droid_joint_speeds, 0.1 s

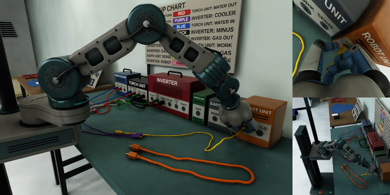R joints 62 -33 53 81 -25 12 63, 718 -309 64, 63 12 -77, 19 -98 0, 26, tips 0 -23 158, -13 0 128, 0 22 156, 23 0 97. Torso joints 593. Base. Camera 87 -726 391, 45 85 -28, 88 -47 -2

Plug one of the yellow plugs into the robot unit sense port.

[0.05, -0.03, -0.02, 0.11, 0.00, -0.08, -0.05, 0.84, 0.000, 0.000, 0.000, 0.000, 0.000, 0.000, 0.000, 0.000, 0.000, 0.000, 0.000, 0.000, 0.000, 0.000, 0.000, 0.00]
